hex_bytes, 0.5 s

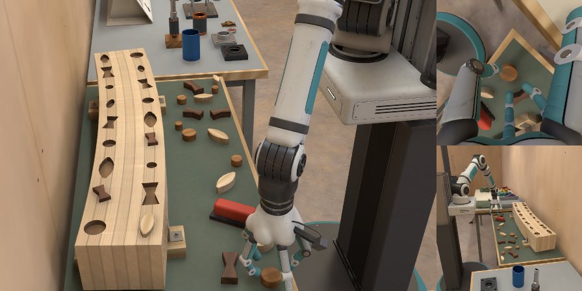R 105 773 738, 0 100 1, -99 0 10, 53, tips 0 -35 147, 113 -37 129, 20 28 146, -20 28 147, -112 -36 129. Base. Camera 826, 0 56 83, 100 0 0

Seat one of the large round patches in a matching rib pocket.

7FF7E48C0800800800ACB8008177FA8008008007EE7F37FA8087F27FF800800800800800800
